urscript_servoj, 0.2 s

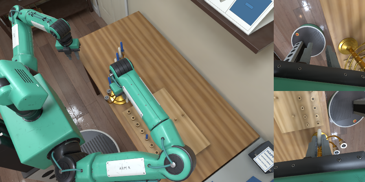R joints 118 36 -89 121 -61 94 0, 412 -101 327, 0 -1 -100, -100 7 0, 11. L joints 107 72 -76 141 117 -104 130, 326 289 282, 0 0 -100, 83 -56 0, 34. Torso joints 626. Base. Camera 226 -487 1146, 26 40 -88, 81 -59 -3
servoj([2.0652, 0.6242, -1.5508, 2.1084, -1.0684, 1.6329, 0.0061]) # right
rq_move(230) # right
servoj([1.8633, 1.2604, -1.3190, 2.4690, 2.0501, -1.8192, 2.2618]) # left
rq_move(177) # left
set_torso([0.626])
set_base([0.000, 0.000, 0.0000])

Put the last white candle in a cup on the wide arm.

servoj([2.0993, 0.5005, -1.5243, 2.0721, -1.0190, 1.6078, 0.0950]) # right
rq_move(255) # right
servoj([1.8617, 1.2619, -1.3196, 2.4700, 2.0484, -1.8173, 2.2608]) # left
set_torso([0.627])
set_base([0.000, 0.000, 0.0003])
